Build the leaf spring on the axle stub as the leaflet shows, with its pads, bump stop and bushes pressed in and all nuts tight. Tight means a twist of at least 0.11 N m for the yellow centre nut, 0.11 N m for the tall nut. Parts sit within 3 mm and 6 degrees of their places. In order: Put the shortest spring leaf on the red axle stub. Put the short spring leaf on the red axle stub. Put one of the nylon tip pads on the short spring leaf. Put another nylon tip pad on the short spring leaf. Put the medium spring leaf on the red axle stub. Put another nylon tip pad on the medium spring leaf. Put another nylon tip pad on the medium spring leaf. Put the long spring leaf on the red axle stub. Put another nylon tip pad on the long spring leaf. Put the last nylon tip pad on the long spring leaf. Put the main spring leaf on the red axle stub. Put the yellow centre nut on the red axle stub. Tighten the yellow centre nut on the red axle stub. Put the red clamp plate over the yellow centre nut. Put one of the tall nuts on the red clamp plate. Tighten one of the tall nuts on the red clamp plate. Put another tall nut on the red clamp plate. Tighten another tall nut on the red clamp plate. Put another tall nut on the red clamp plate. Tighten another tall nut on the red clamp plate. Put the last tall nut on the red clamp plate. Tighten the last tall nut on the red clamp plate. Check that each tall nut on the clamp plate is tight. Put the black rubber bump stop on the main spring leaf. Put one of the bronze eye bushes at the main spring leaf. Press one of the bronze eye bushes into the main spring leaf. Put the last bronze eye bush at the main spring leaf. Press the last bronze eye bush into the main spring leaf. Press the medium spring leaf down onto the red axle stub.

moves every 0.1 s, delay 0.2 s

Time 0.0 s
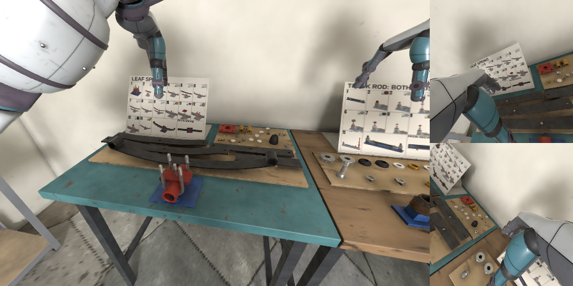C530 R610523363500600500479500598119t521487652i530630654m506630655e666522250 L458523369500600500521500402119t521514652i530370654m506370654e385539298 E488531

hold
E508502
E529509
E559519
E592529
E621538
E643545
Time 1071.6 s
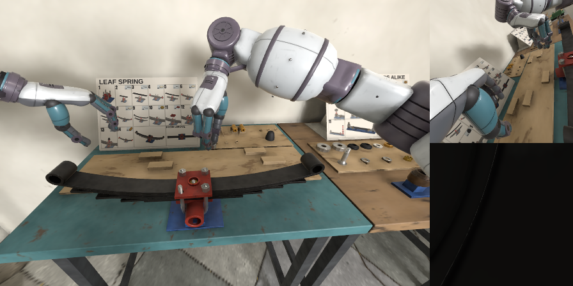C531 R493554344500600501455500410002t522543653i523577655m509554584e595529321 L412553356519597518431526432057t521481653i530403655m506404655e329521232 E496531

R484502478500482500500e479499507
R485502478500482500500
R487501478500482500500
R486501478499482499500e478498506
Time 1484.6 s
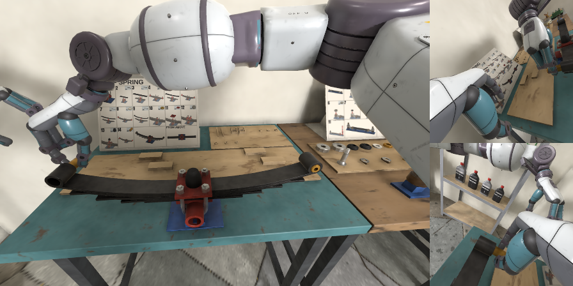C531 R410558330496599491400495495006t522538653i524574655m509556578e550496322 L364550351519597518431526432057t521481653i530403655m506404655e325530218 E496531

R501500505
R501500504
hold
hold
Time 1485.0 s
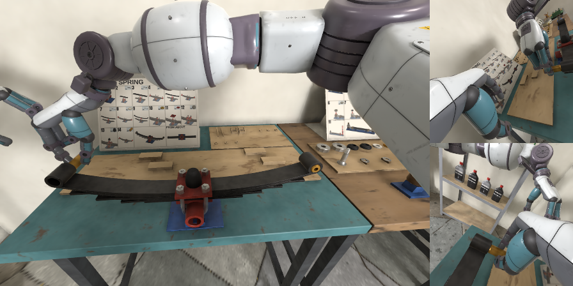C531 R410558332496599491400495495006t521538653i524574655m509556578e549498323 L364550351519597518431526432057t521481653i530403655m506404655e325530217 E496531

hold
hold
hold
R500499500
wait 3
R499497501
R499494502
R499491503500498500500e498497499
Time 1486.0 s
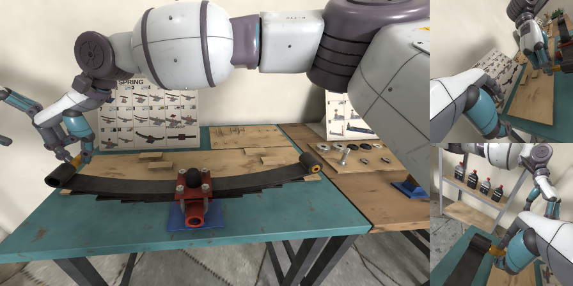C531 R410558333496599491400495495006t521538653i524574655m509556578e549498323 L364550351519597518431526432057t521481653i530403655m506404655e325530217 E496531

R500489503500496500500
R500487501501493499500
R499486501501491498500
R498484501501489498500
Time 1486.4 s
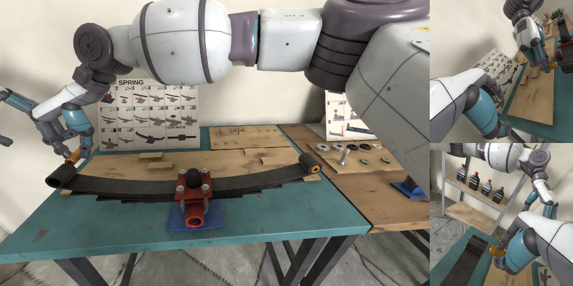C531 R410555334496600491401495491006t521538653i524574655m509556578e549498323 L364550351519597518431526432057t521481653i530403655m506404655e325530218 E496531

R499484500502487498500
R500489498502486498500e486504500
R499494496502486499500
R499497495501486499500
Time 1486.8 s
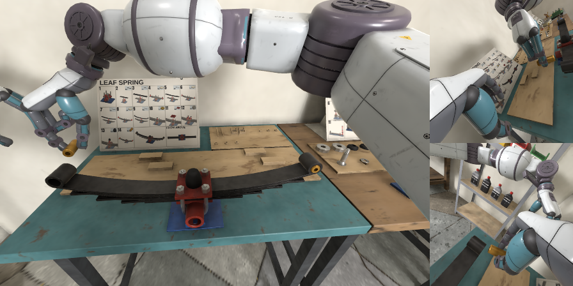C531 R410548334500600493403498474006t521538653i524574655m509556578e544500324 L364550351519597518431526432057t521481653i530403655m506404655e325530217 E496531

R500498495501487499500
R501499495502486498500e487504500
R501499496502486498500
R500499495502486499500
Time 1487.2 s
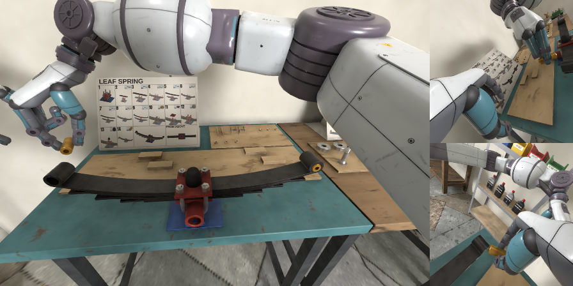C531 R410546332502600496411500455006t521538653i524574655m509556578e539502324 L364549351519597518431526432057t521481653i530403655m506404655e325529217 E496531

R499501495502487499500
R500499495502486498500e485501498
R500498495502486498500
R500498494502486499500
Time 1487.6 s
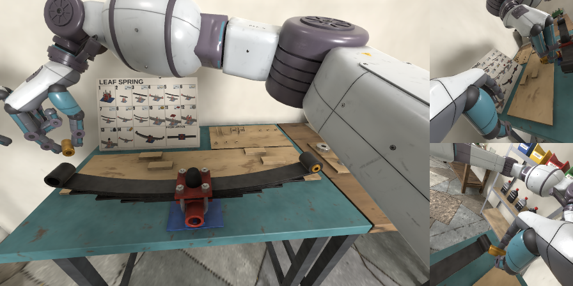C531 R410547330504600500421503438006t521538653i524574655m509556578e534505324 L364549351519597518431526432057t521481653i530403655m506404655e325530217 E496531

R500500495502487499500
R501500496501486498500e486501497
R500500495501486498500
R499499495502486498500
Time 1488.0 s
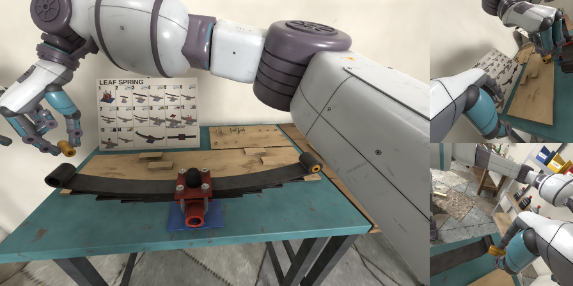C531 R410547328505600504436506424006t521538653i524574655m509556578e528506324 L364550351519597518431526432057t521481653i530403655m506404655e325530217 E496531

R499500495502486499500
R500499496502486499500e487499496
R501499496502487498500
R501499495502487498500
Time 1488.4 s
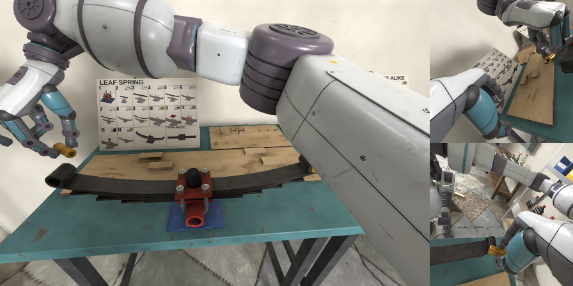C531 R410547327505600507453509412006t521538653i524574655m509556578e522507323 L364550351519597518431526432057t521481653i530403655m506404655e325530218 E496531

R500499495502486499500
R500499495502486499500e488497495
R501498495502486499500
R501498495502486498500
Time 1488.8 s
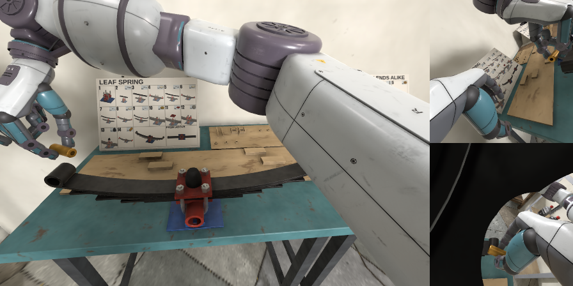C531 R410546325505599511472512405006t521538653i524574655m509556578e517507321 L364549351519597518431526432057t521481653i530403655m506404655e325529217 E496531

R500499494502486498500e489489492
R500500494502487499500e490481491
R501499495503487499500
R501499494502486499500
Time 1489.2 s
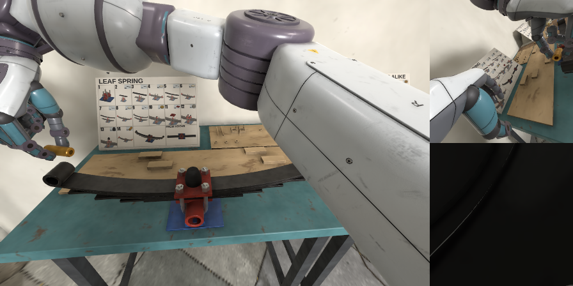C531 R410545323504599515492515401006t521538653i524574655m509556578e512504319 L364549351519597518431526432057t521481653i530403655m506404655e325529217 E496531

R501499494502486500500
R501500494502486501500e496497498
R502500494502486501500
R502500492501487501500
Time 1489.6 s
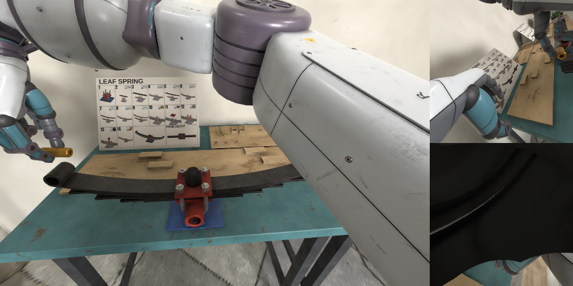C531 R411545320500598518512518402006t521538653i524574655m509556578e510501317 L364549351519597518431526432057t521481653i530403655m506404655e325529217 E496531

R502501492501487501500e500492497
R502501493502486502500e501483494
R502500492502486502500
R502500492501486502500e501495498
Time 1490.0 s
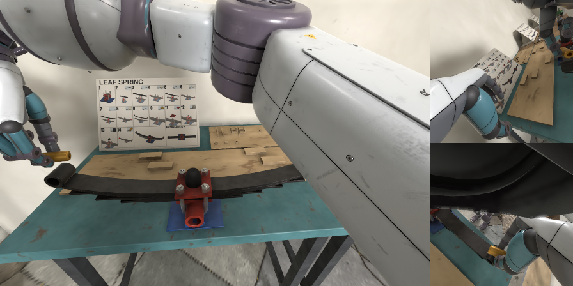C531 R411546318494598520531521407006t522538653i524574655m509556578e509500316 L364550351519597518431526432057t521481653i530403655m506404655e325530217 E496531

R502499493501487501500
R502500493502487501500
R502501493502486502500e501498500
R502500493501486502500e503490497
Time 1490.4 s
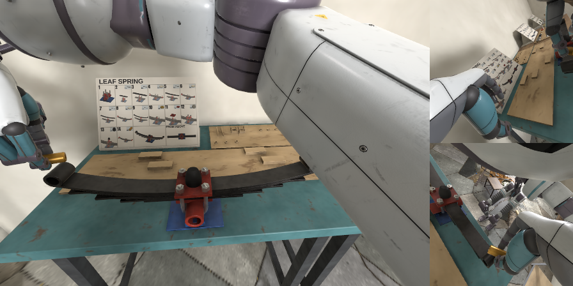C531 R412545314488597520548524415006t522538653i524574655m509556578e510496315 L364549351519597518431526432057t521481653i530403655m506404655e325529217 E496531

R502499493501486501500e503483494
R502500493502487501500
R502501493502487502500e503494498
R502501494501486502500
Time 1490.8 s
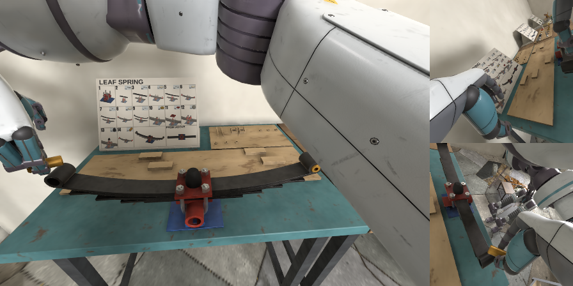C531 R412547312481596519564527428006t522538653i524574655m509556578e511493314 L364550351519596518431526432057t521481653i530403655m506404655e325530218 E496531

R502500494501486502500
R501500492501486502500
R502500491502487501500e503497500
R502500492502487501500
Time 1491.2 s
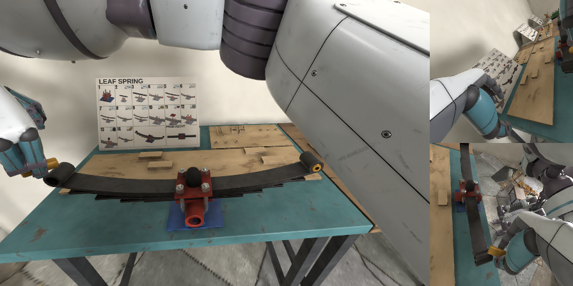C531 R413546309474595516576531443006t522538653i524574655m509556578e512491314 L364549351519597518431526432057t521481653i530403655m506404655e325529217 E496531

R502500493502486502500
R502502494501486502500e505498501
R502500495501487502500e506488496
R502499494502487502500e506482493
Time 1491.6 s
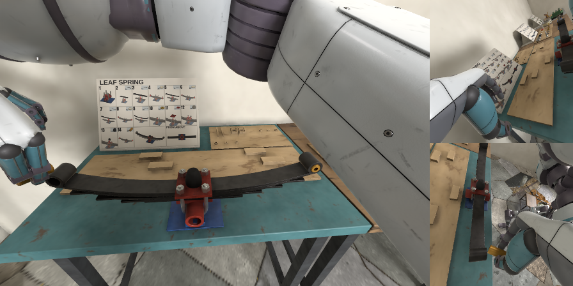C531 R413547305469594513585534460006t522538653i524574655m509556578e513492315 L364550351519596518431526432057t521481653i530403655m506404655e325530218 E496531

R502500493502486502500e506487495
R502502494502486502500
R502507497502487502500
R501510500502487502500
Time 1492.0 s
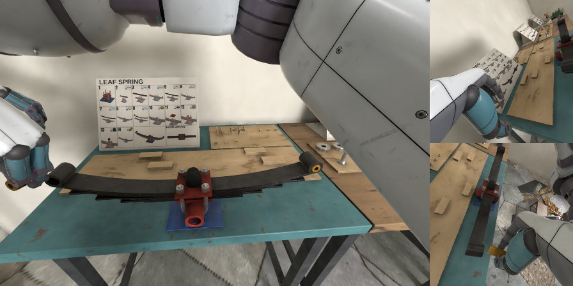C531 R414547303464593509590537478006t522538653i524574655m509556578e516486313 L364549351519596518431526432057t521481653i530403655m506404655e325529218 E496531

R500513502503488501500e504504504
R499513502503490501500
R499511500502492501500
R500512501501495501500
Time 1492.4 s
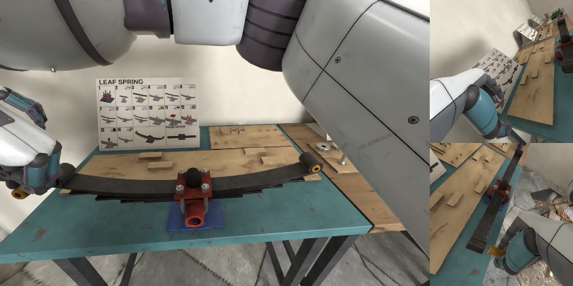C531 R414552303461592505592540497006t522538653i524574655m509556578e518489314 L364550351519596518431526432057t521481653i530403655m506404655e325530217 E496531

R501512503
R501511504e502503501
R500507503
hold
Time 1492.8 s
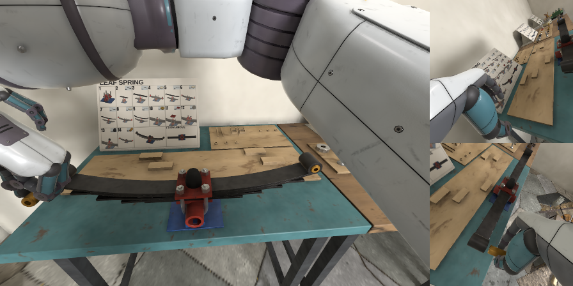C531 R414557303459591504591541503006t522538653i524574655m509556578e519492316 L364550351519597518431526432057t521481653i530403655m506404655e325530217 E496531

hold
hold
hold
R500500500501500500500
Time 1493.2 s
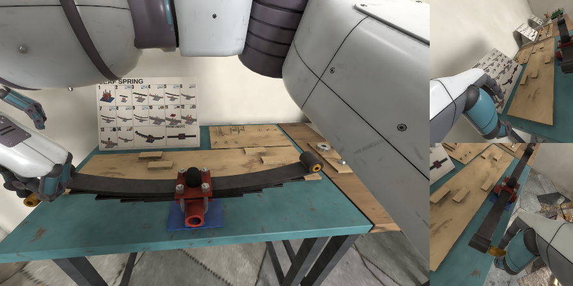C531 R414558304459591504591541503006t522538653i524574655m509556578e519491316 L364549351519596518431526432057t521481653i530403655m506404655e325529217 E496531

R500499499
R500498499502501501500
R500498499503502501500
R501499499503502500500
R501499499503502500500
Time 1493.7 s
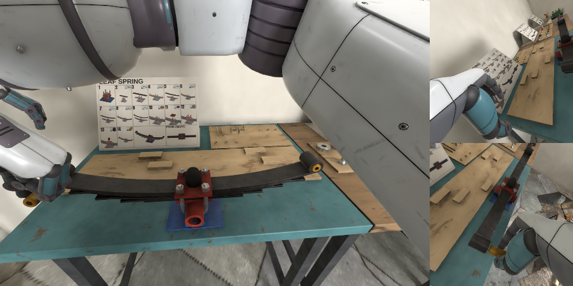C531 R414557303459591506591541503006t522538653i524574655m509556578e519490315 L364549351519597518431526432057t521481653i530403655m506404655e325529217 E496531

R500499500503502500500
R500499500503501500500
R500500500502501500500
R500499500502501500500
